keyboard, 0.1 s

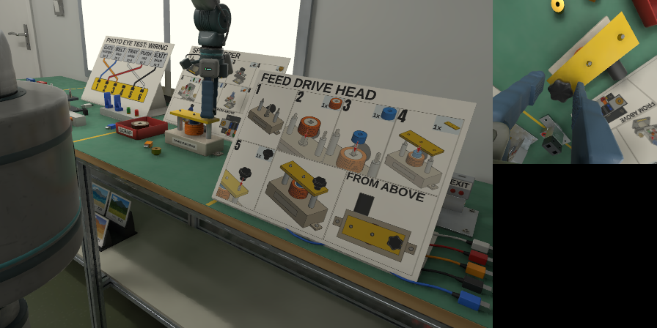R -88 248 1020, 0 100 -1, 6 1 100, 50. Base. Camera 364, 2 37 93, 100 -6 0

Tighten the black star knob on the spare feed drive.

> a3 s1 q8
